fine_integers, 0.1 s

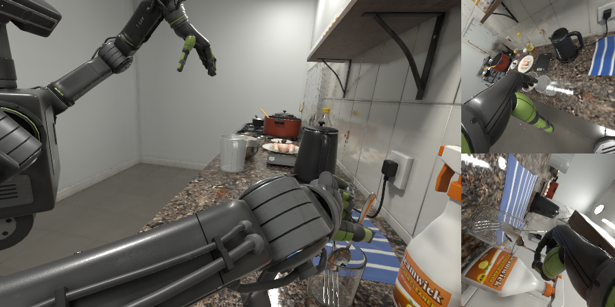R 500 -554 140, 86 -40 -31, 42 91 0, 0, tips 18 38 106, 19 51 108, 7 45 62, -10 43 56, -22 42 51. L 492 19 388, 0 0 -100, -100 0 0, 96, tips 15 12 123, 21 -106 124, 4 -106 125, -13 -107 122, -28 -104 102. Camera 156 -690 321, 55 80 -26, 83 -55 6
49963,-55353,14033,4102,18546,-3006,0,1782,3766,10597,1923,5069,10764,667,4525,6224,-1002,4270,5577,-2184,4194,5110,49170,1873,38804,-22217,22208,40,9600,1503,1196,12310,2112,-10563,12425,395,-10617,12531,-1257,-10692,12153,-2816,-10437,10222

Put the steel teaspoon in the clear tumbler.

49980,-55302,12657,4105,18547,-3007,22,1869,4244,10349,1982,4671,10520,666,4451,6286,-1013,4294,5542,-2117,4118,5195,49162,1870,38810,-22214,22213,17,9600,1503,1196,12310,2112,-10563,12425,395,-10617,12531,-1257,-10692,12153,-2816,-10437,10222
